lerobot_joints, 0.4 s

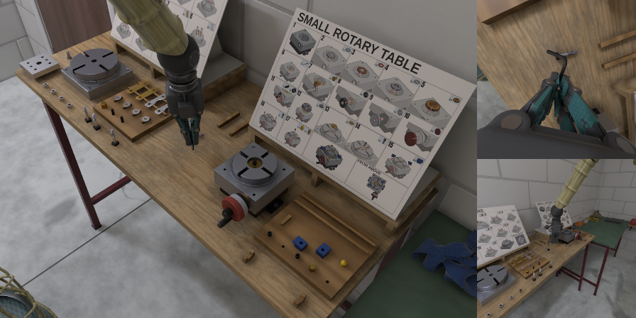R joints 140 17 -1 110 -25 -28 142, 705 -346 935, 6 0 -100, 74 -67 4, 4. Torso joints 655. Base. Camera 181 -946 1650, 53 45 -71, 65 -76 0
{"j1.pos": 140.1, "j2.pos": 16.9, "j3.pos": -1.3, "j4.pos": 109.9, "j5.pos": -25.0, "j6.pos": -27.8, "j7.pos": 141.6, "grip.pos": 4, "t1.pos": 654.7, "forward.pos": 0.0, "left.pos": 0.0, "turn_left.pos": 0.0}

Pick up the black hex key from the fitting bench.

{"j1.pos": 145.3, "j2.pos": 16.1, "j3.pos": -4.4, "j4.pos": 115.4, "j5.pos": -24.7, "j6.pos": -21.8, "j7.pos": 142.9, "grip.pos": 0, "t1.pos": 654.6, "forward.pos": 0.0, "left.pos": 0.0, "turn_left.pos": 0.0}
